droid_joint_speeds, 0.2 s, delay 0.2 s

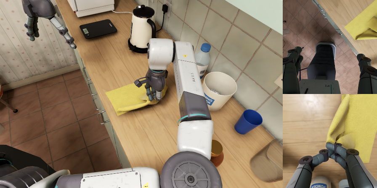R joints 133 72 -121 92 -80 91 153, 530 -431 115, 0 0 -100, 71 71 0, 0, tips 0 2 141, 12 -1 144, -12 0 144. L joints 139 6 -103 67 -50 98 -31, 485 -75 334, 0 0 -100, 0 -100 0, 126, tips 0 75 145, 12 -74 147, -12 -74 147. Torso joints 221. Camera 88 -501 700, 59 16 -79, 31 -95 3

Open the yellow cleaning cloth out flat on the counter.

[-0.15, 0.33, -0.04, 0.14, -0.22, -0.15, -0.13, 1.00, 0.000, 0.000, 0.000, 0.000, 0.000, 0.000, 0.000, 0.000, 0.000, 0.00, 0.00, 0.00, 0.00, 0.00, 0.00, 0.00, 0.00, 0.000, 0.000, 0.000, 0.000, 0.000, 0.000, 0.000, 0.000, 0.000, 0.000]
